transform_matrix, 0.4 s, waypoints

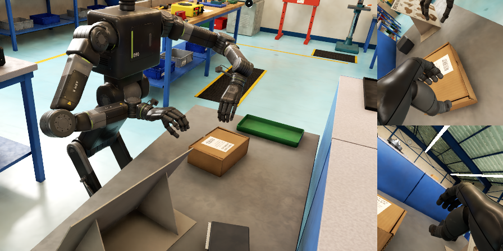R 364 -137 168, 79 1 -61, 61 0 79, 45, tips 15 17 125, 21 76 126, 4 76 125, -12 77 122, -28 79 109. L 424 121 151, 0 -2 -100, -7 100 -2, 50, tips 15 -14 125, 21 -79 125, 4 -79 125, -12 -80 121, -27 -81 109. Base. Camera 931 -1112 776, -43 78 -46, 85 52 8
right matrix: -0.005 0.611 0.791 0.364 1.000 0.002 0.005 -0.137 0.002 0.791 -0.611 0.168; gripper: 0.045; thumb: 0.015 0.017 0.125; index: 0.021 0.076 0.126; middle: 0.004 0.076 0.125; ring: -0.012 0.077 0.122; little: -0.028 0.079 0.109
left matrix: -0.998 -0.071 -0.001 0.424 -0.071 0.997 -0.016 0.121 0.002 -0.016 -1.000 0.151; gripper: 0.050; thumb: 0.015 -0.014 0.125; index: 0.021 -0.079 0.125; middle: 0.004 -0.079 0.125; ring: -0.012 -0.080 0.121; little: -0.027 -0.081 0.109
base: 0.000 0.000 0.000

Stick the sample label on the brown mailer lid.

done
